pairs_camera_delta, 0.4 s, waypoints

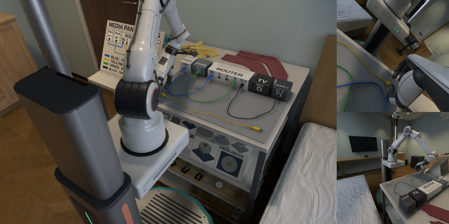R -30 -109 1313, -6 73 68, -62 51 -59, 10, tips 24 44 155, 25 89 157, 9 61 105, -14 57 94, -30 55 85. Base. Camera 797, -8 -76 -65

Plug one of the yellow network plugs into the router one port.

position x=-2 y=+25 z=+21 rotation rx=-0.2 ry=+0.4 rz=+0.3 grip=-1 thumb thumb_x=+0 thumb_y=+0 thumb_z=+0 index index_x=+0 index_y=+0 index_z=+0 middle middle_x=+0 middle_y=+0 middle_z=+0 little little_x=+1 little_y=+0 little_z=+0 | base forward=+0 left=+0 turn_left=+0.0
